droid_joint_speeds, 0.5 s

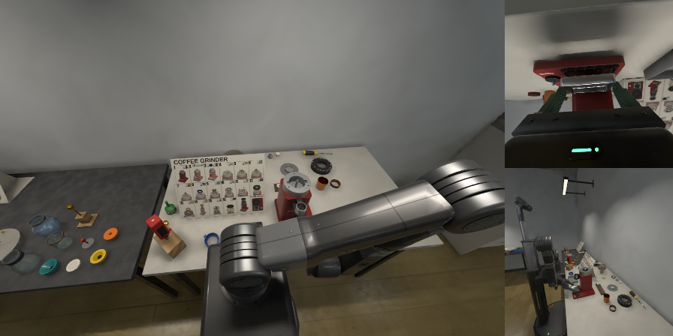R joints 90 69 116 94 50 -7, 234 -238 60, 77 1 -64, -2 100 0, 89. Torso joints 535. Base. Camera -91 -9 816, 69 -6 -72, -8 -100 0

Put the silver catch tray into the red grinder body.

[-0.06, 0.06, -0.01, 0.11, 0.01, -0.07, 0.22, 0.000, 0.000, 0.000, 0.000]
